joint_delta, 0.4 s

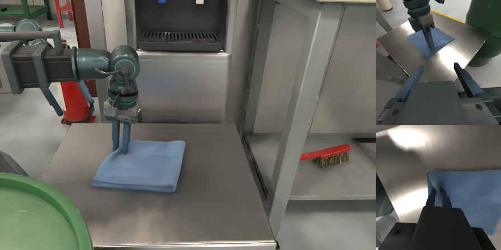R joints 37 32 38 3 -97 -67, 411 -423 449, -7 11 -99, 51 -85 -13, 14. L joints -39 7 14 43 -61 -63, 380 -275 532, 0 -76 -64, -100 0 0, 80. Torso joints 196. Camera 56 -971 909, 64 57 -52, 68 -74 3

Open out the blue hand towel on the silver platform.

R500500500501498500497
